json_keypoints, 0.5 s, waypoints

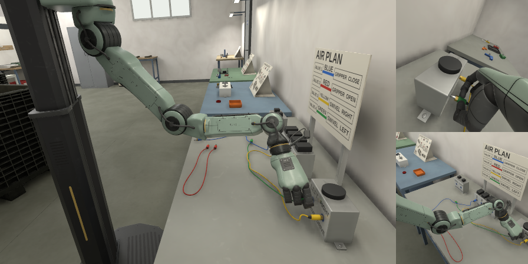R 632 -486 845, 23 -8 -97, -34 -94 0, 1, tips 25 41 129, 28 67 131, 8 54 75, -14 52 68. Base. Camera 200 -975 1343, 21 90 -38, 97 -25 -5
{"arm": {"points": [603.8, -476.1, 960.9, 635.3, -476.2, 844.6, 628.4, -495.7, 844.6], "thumb": [24.5, 41.0, 128.6], "index": [28.1, 67.4, 130.6], "middle": [8.4, 54.1, 75.4], "ring": [-13.5, 51.8, 67.5]}, "base": [0.0, 0.0, 0.000]}

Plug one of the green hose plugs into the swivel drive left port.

{"arm": {"points": [618.1, -476.6, 964.6, 644.8, -476.6, 847.1, 637.0, -495.0, 847.1], "thumb": [27.7, 59.0, 119.5], "index": [28.1, 49.4, 118.3], "middle": [8.4, 54.1, 75.2], "ring": [-13.5, 51.8, 67.6]}}
